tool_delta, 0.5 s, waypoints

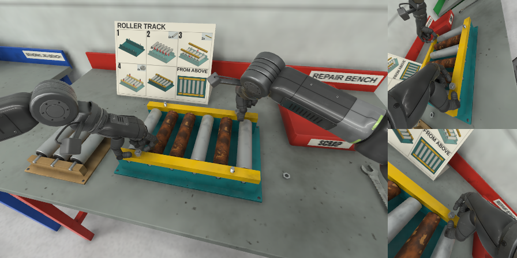R 135 388 456, 0 100 0, 12 0 99, 18, tips 17 24 106, 17 70 108, 6 44 74, -10 40 66, -21 39 60. L -162 390 298, -1 100 0, -92 -1 -39, 18, tips 17 -24 106, 17 -70 108, 6 -44 74, -10 -41 66, -22 -39 60. Base. Camera 459, -2 71 71, 100 3 0

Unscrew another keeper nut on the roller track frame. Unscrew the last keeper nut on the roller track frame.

R501500502500499570499i500500499m500500500r500500499l500500500 L500498502501500571500t500500500i500500499m500500499r500500499l500500500 B500500500
